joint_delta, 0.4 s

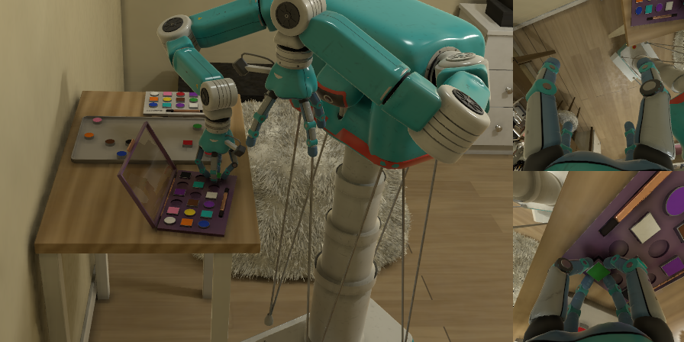R joints 56 46 -73 122 64 -87 124, 329 -160 23, 0 0 -100, 79 -61 0, 25, tips 0 -20 123, 19 0 123, 0 19 123, -19 0 123. L joints 86 59 -46 101 -76 115 -26, 432 242 359, 0 0 -100, 0 -100 0, 126, tips 0 73 123, 73 0 123, 0 -73 123, -73 0 123. Torso joints 455. Base. Camera 1069 1075 911, -49 -70 -52, -84 54 6

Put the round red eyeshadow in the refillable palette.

R513482490492502500514507t500496500i503500500m500503500r497500500 L499500500501499499500500 T501 B500500500
